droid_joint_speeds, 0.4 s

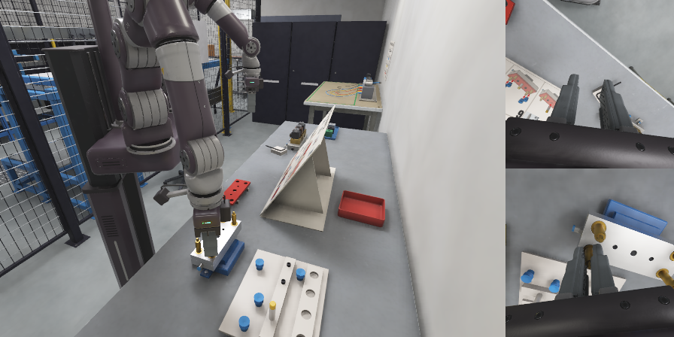R joints 60 21 29 113 -1 17 -60, 216 -465 938, 0 0 -100, 0 100 0, 11. L joints -10 6 18 110 0 46 7, 386 133 1086, 0 0 -100, 5 100 0, 30. Torso joints 761. Base. Camera 247 -892 1353, 13 88 -47, 99 -14 0

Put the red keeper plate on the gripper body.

[0.01, -0.02, -0.01, 0.00, 0.00, 0.03, -0.01, 0.73, 0.00, 0.00, 0.00, 0.00, 0.00, 0.00, 0.00, 0.69, 0.000, 0.000, 0.000, 0.000]
